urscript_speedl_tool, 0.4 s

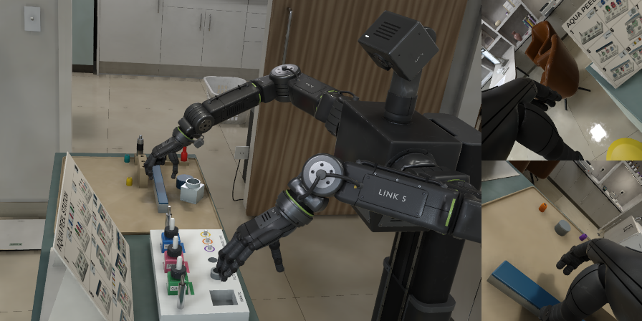R -150 745 1582, 0 100 0, -98 0 -21, 52, tips 12 7 105, 20 72 106, 6 72 106, -9 34 56, -18 33 50. L 78 546 836, 0 100 0, 98 0 22, 81, tips 13 10 103, 18 -89 104, 3 -90 105, -11 -90 102, -24 -88 86. Base. Camera 836, 4 39 92, 99 -11 0

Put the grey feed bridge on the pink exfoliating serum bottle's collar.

speedl(in_tool([-0.106, -0.001, 0.057, 0.00, 0.00, -0.03]), a=5) # right
rq_move(90) # right
set_thumb([0.000, 0.000, 0.000]) # right
set_index([0.000, 0.000, 0.000]) # right
set_middle([0.000, 0.000, 0.000]) # right
set_ring([0.000, 0.000, 0.000]) # right
set_little([0.000, 0.000, 0.000]) # right
speedl(in_tool([0.001, 0.000, 0.000, 0.00, 0.00, 0.00]), a=5) # left
rq_move(0) # left
set_thumb([0.000, 0.000, 0.000]) # left
set_index([0.000, 0.000, 0.000]) # left
set_middle([0.000, 0.000, 0.000]) # left
set_ring([0.000, 0.000, 0.000]) # left
set_little([0.000, 0.000, 0.000]) # left
set_base([0.000, 0.000, 0.000])
